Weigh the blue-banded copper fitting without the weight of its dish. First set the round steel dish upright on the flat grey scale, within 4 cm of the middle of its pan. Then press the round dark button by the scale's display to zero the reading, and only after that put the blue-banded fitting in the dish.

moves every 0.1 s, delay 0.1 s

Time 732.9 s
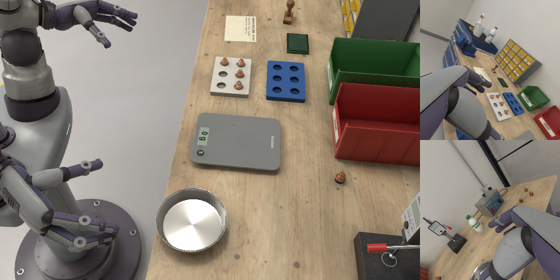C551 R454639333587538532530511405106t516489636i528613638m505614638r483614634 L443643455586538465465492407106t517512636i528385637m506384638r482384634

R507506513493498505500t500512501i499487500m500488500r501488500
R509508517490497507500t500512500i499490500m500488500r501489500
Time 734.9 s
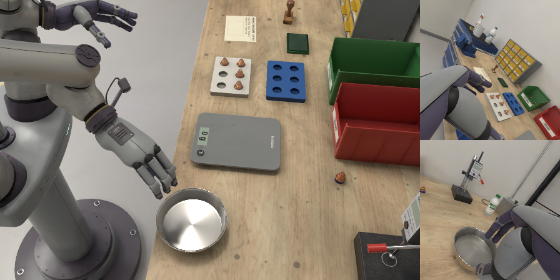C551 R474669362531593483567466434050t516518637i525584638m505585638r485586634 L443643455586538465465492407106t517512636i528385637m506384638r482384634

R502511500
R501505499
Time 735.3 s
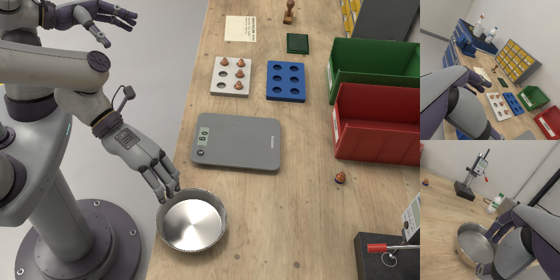C551 R474672362530594481568465436050t516518637i525584638m505585638r485586634 L443643455586538465465492407106t517512636i528385637m506384638r482384634

Rt500501500i500499500m500499500r500499500
R500504500t500505500i499495500m500495500r500495500
R501509499i499494500m500495500r500495500
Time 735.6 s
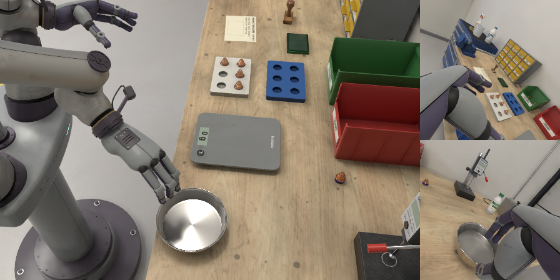C551 R474672362530594481568465436050t516518637i525584638m505585638r485586634 L443643455586538465465492407106t517512636i528385637m505384638r482384634

R503516498t500501500i500499500m500499500r500495500
R504523498500499500500t501511498i500494499m500497499
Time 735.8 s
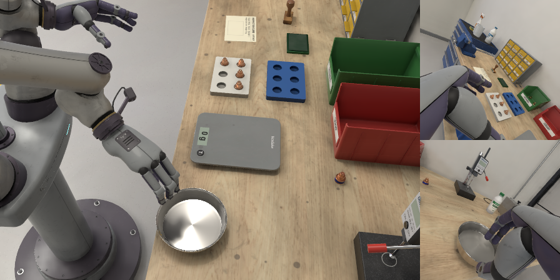C551 R474675362530594481568465436041t517522637i525579638m505580638r486581634 L443643455586538465465492407106t517512636i528385637m506384638r482384634

R504526498t500502500i500499500m500498500
R503523498t500508498i500494499m500497499
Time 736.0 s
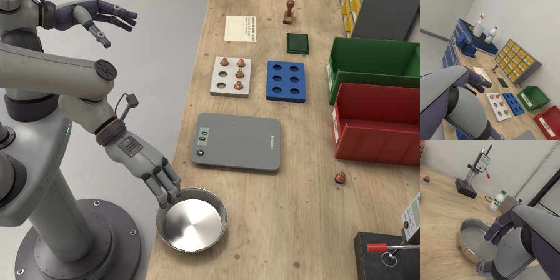C551 R475680361530594482569466436036t517527636i525577638m505580638r486579634 L443643455586538465465492407106t517512636i528385637m506384638r482384634

R502518498t499497500i500502500m500500501
R501514499
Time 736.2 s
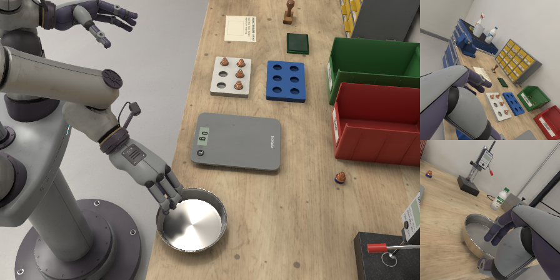C551 R476685361530594482569466436032t517529636i525576638m506578637r486579634 L443643455586538465465492407106t517512636i528385637m506384638r482384634

R501508500
Rt500498501
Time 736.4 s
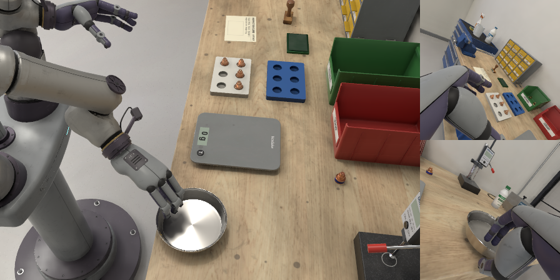C551 R476688361530594482569466436036t516526636i525578638m506579638r486579634 L443643455586538465465492407106t517512636i528385637m506384638r482384634

R500500500m500500499
hold
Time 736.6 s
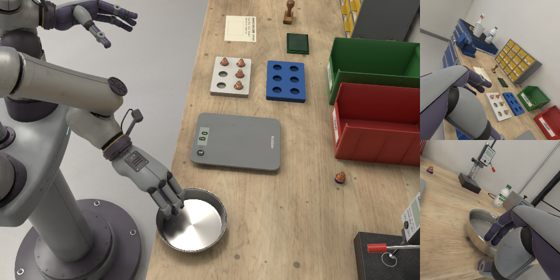C551 R476688361530594481569465436038t516524637i525579638m505579638r486579634 L443643455586538465465492407106t517512636i528385637m505384638r482384634

Rt500501500m500499499r500499500
Rt500506500i500496500m500495500r501494500
Rm500496500
Rt500505500i500496500m500496500r501494500
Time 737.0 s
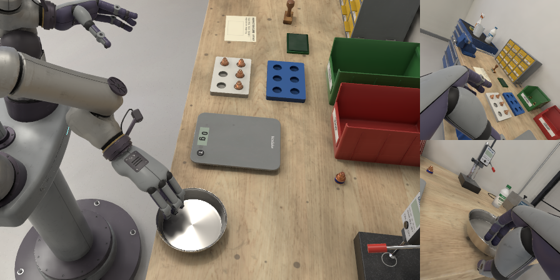C551 R476688361530594481569465436035t516526637i525578638m505578637r486577634 L443643455586538465465492407106t517512636i528385637m505384638r482384634

Rt500505500i500496500m500496500r501494500
Rt500504500i500496500m500496500r501494500
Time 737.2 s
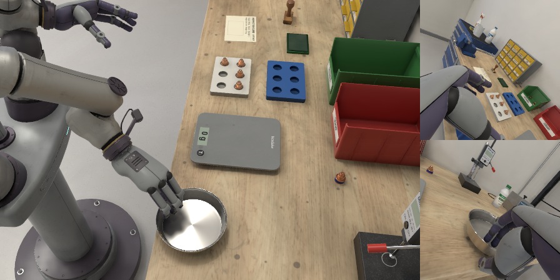C551 R476688361530594481569465436027t516530637i525574638m505574637r486572634 L443643455586538465465492407106t517512636i528385637m505384638r482384634

Rt500504500i500496500m500496500r501494500
Rt500505500i500496500m500496500r500499499
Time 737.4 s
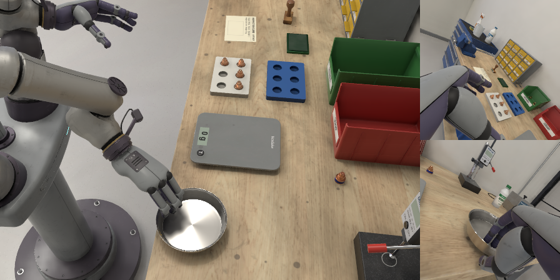C551 R476688361530594481569465436022t517533637i524572638m505571637r487569634 L443643455586538465465492407106t517512636i528385637m506384638r482384634

Rt500505500i500496500m500496500r500500499
Rt500505500i500496500m500496500
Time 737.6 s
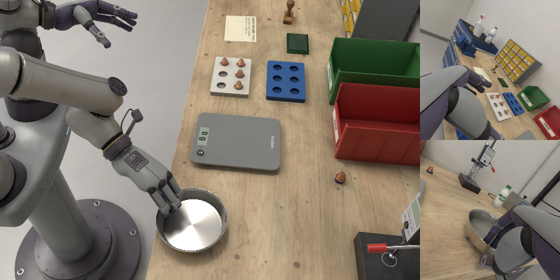C551 R476688361530594481569465436017t517536637i524569638m506569637r487569634 L443643455586538465465492407106t517512636i528385637m506384638r482384634

Rt500505500i500496500m500496500
Rt500505500i500496500m500496500
